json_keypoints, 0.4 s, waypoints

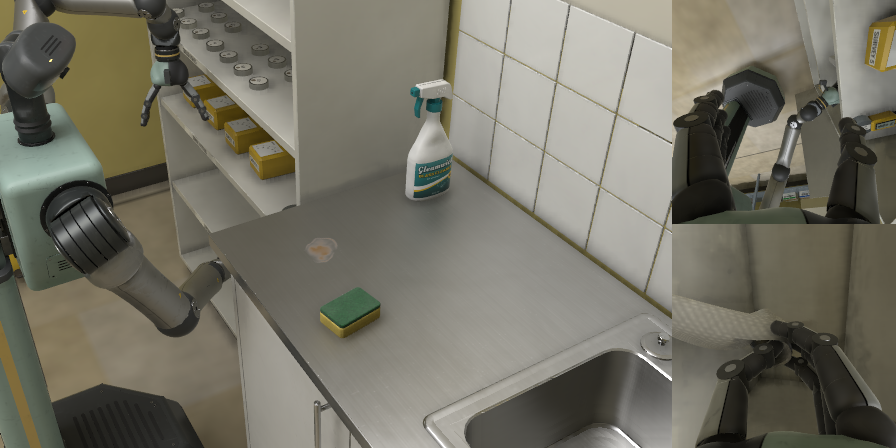R 666 141 574, 93 27 -24, 24 2 97, 4, tips 0 -10 144, 23 -5 144, 0 12 150, -23 1 146. L 428 323 941, -5 -13 -99, 90 -43 1, 126, tips 0 76 145, 23 -74 147, 0 -74 147, -23 -74 147. Camera -122 -1430 1875, 41 71 -58, 86 -50 0
{"right": {"points": [554.2, 108.0, 603.0, 663.2, 140.4, 562.9, 668.9, 141.0, 585.9], "thumb": [0.0, -9.5, 144.3], "index": [23.0, -5.1, 143.7], "middle": [0.0, 11.8, 149.6], "ring": [-23.0, 1.0, 145.8]}, "left": {"points": [434.4, 338.5, 1059.8, 493.8, 292.0, 941.3, 361.9, 354.8, 940.6], "thumb": [0.0, 75.7, 144.9], "index": [23.0, -74.0, 146.6], "middle": [0.0, -74.0, 146.6], "ring": [-23.0, -74.0, 146.6]}}

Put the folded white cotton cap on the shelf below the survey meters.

{"right": {"points": [560.0, 31.9, 544.3, 663.4, 38.7, 483.0, 671.9, 41.8, 500.9], "thumb": [0.0, 2.2, 139.0], "index": [23.0, -5.8, 143.6], "middle": [0.0, -3.1, 143.4], "ring": [-23.0, -3.6, 143.6]}, "left": {"points": [434.2, 338.7, 1059.6, 493.6, 292.1, 941.1, 361.7, 355.0, 940.4]}}
